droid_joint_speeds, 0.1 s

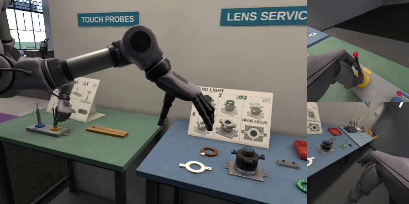R joints 18 18 88 4 -68 25, 585 -427 1204, 7 3 -100, 91 -41 5, 96, tips 15 -12 123, 26 105 124, 5 106 125, -16 106 122, -40 102 103. L joints -13 26 76 63 -82 -80, 185 356 942, -41 -3 -91, -31 94 11, 3, tips 14 -33 124, 21 -58 126, 5 -45 63, -12 -43 56, -28 -40 51. Torso joints 799. Base. Camera 348 -873 1399, 31 91 -28, 95 -32 2

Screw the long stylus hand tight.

[0.00, 0.00, 0.00, 0.00, 0.00, 0.00, 0.00, 0.000, 0.000, 0.000, 0.000, 0.000, 0.000, 0.000, 0.000, 0.000, 0.000, 0.000, 0.000, 0.000, 0.000, 0.000, 0.27, -0.36, -0.14, -0.91, -0.66, -0.98, 1.00, 0.000, 0.000, 0.000, 0.000, 0.000, 0.000, 0.000, 0.000, 0.000, 0.000, 0.000, 0.000, 0.000, 0.000, 0.000, 0.000, 0.000, 0.000, 0.00]
